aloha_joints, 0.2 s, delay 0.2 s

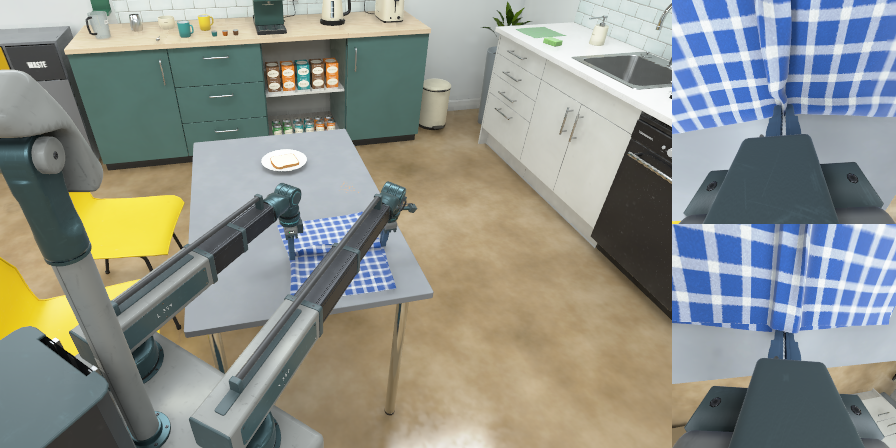R joints -6 196 208 9 -79 -130, 890 -42 750, 17 17 -97, 68 70 24, 2. L joints 1 108 112 0 -90 -47, 670 184 744, 0 0 -100, -71 -70 0, 4. Torso joints 492. Camera -264 -586 1763, 68 43 -59, 54 -84 0
[0.024, 0.108, 0.112, 0.003, -1.571, -0.813, 0.05, -0.110, 0.196, 0.208, 0.152, -1.384, -2.273, 0.03, 0.492]

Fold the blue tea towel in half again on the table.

[0.025, 0.108, 0.112, 0.001, -1.573, -0.814, 0.08, -0.110, 0.196, 0.208, 0.152, -1.383, -2.273, 0.02, 0.509]
